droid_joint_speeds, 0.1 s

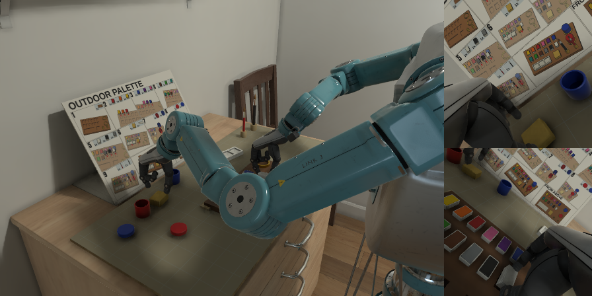R joints 71 25 -92 113 30 -82 94, 443 -30 50, -7 11 -99, 100 0 -7, 14, tips 15 26 124, 16 65 125, 6 45 63. L joints 53 22 -41 76 20 -73 40, 640 208 60, 0 0 -100, -99 -13 0, 27, tips 15 -18 124, 15 -76 125, 6 -43 74. Torso joints 303. Base. Camera 88 742 554, 49 -75 -45, -84 -55 0

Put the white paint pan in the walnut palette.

[-0.06, 0.01, -0.01, -0.02, -0.08, 0.04, 0.05, 1.00, 0.000, 0.000, 0.000, 0.000, 0.000, 0.000, 0.000, 0.000, 0.000, 0.00, 0.00, 0.00, 0.00, 0.00, 0.00, 0.00, 0.72, 0.000, 0.000, 0.000, 0.000, 0.000, 0.000, 0.000, 0.000, 0.000, 0.000, 0.000, 0.000, 0.00]
